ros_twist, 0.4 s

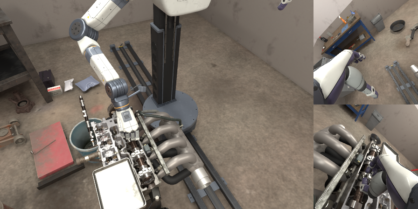R 434 -444 746, 0 0 -100, 100 -3 0, 6, tips 17 32 107, 18 62 108, 7 43 74, -10 40 66, -21 39 59. L 625 -13 1258, 0 0 -100, -100 0 0, 96, tips 15 12 123, 21 -106 124, 4 -106 125, -13 -107 122, -28 -104 102. Base. Camera 920 -563 1474, -61 29 -74, 44 90 -1

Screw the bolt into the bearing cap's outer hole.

right_twist: {linear: {x: 0.000, y: 0.000, z: 0.000}, angular: {x: 0.02, y: -0.01, z: -0.02}}
right_gripper: {position: 0.000}
right_thumb: {thumb_x: 0.000, thumb_y: 0.000, thumb_z: 0.000}
right_index: {index_x: 0.004, index_y: -0.011, index_z: 0.000}
right_middle: {middle_x: 0.000, middle_y: 0.000, middle_z: 0.000}
right_ring: {ring_x: 0.000, ring_y: 0.000, ring_z: 0.000}
right_little: {little_x: 0.000, little_y: 0.000, little_z: 0.000}
left_twist: {linear: {x: 0.000, y: 0.000, z: 0.000}, angular: {x: 0.00, y: 0.00, z: 0.00}}
left_gripper: {position: 0.096}
left_thumb: {thumb_x: 0.000, thumb_y: 0.000, thumb_z: 0.000}
left_index: {index_x: 0.000, index_y: 0.000, index_z: 0.000}
left_middle: {middle_x: 0.000, middle_y: 0.000, middle_z: 0.000}
left_ring: {ring_x: 0.000, ring_y: 0.000, ring_z: 0.000}
left_little: {little_x: 0.000, little_y: 0.000, little_z: 0.000}
cmd_vel: {linear: {x: 0.000, y: 0.000}, angular: {z: 0.000}}
